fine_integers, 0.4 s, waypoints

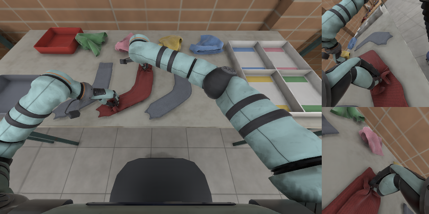R 646 88 21, 0 0 -100, 100 0 0, 0, tips 10 40 101, 18 43 104, 2 46 104. L 425 211 20, 0 0 -100, -50 87 0, 0, tips 15 -36 103, 18 -48 105, 4 -43 104. Base. Head 0 49. Camera 194 2 446, 46 0 -89, 0 -100 0
64593,8823,2083,-22146,-22238,19,0,1034,3965,10138,1774,4278,10367,224,4628,10415,42494,21108,2042,8121,-30323,46,0,1519,-3638,10259,1827,-4821,10536,385,-4305,10362,0,0,0,3,8493

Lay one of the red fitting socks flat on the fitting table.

65322,9172,2098,-22143,-22230,5,0,1610,6061,8943,1632,2792,9570,361,3768,9995,42046,21805,2123,8121,-30310,34,0,1658,-5936,8933,1625,-2817,9535,415,-3742,10034,-8,4,0,-2,8494
